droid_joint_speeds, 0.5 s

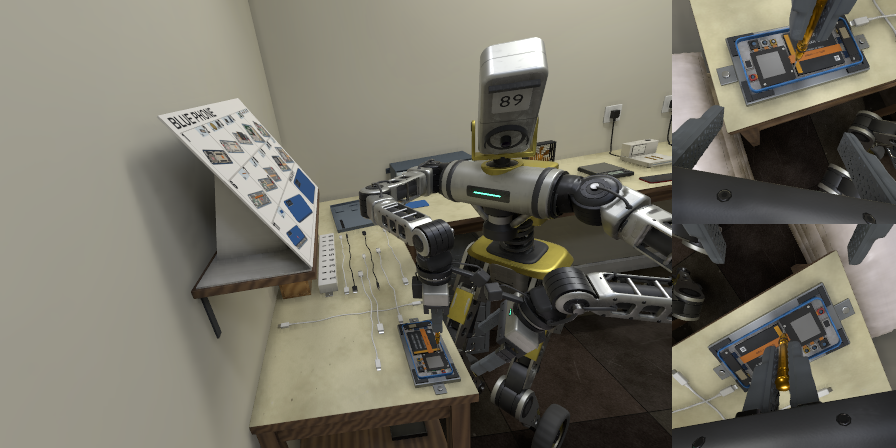R joints 95 -4 -88 67 -85 94 -56, 454 82 102, -1 0 -100, 80 60 -1, 10. L joints 53 65 -53 120 90 -63 -19, 420 164 67, 25 -56 -79, -92 -40 0, 107. Torso joints 331. Base. Camera 899 425 612, -51 -75 -41, -77 62 -17

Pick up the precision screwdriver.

[0.00, -0.01, 0.00, -0.01, 0.01, -0.01, 0.28, 1.00, 0.00, 0.00, 0.00, 0.00, 0.00, 0.00, 0.00, 0.02, 0.000, 0.000, 0.000, 0.000]
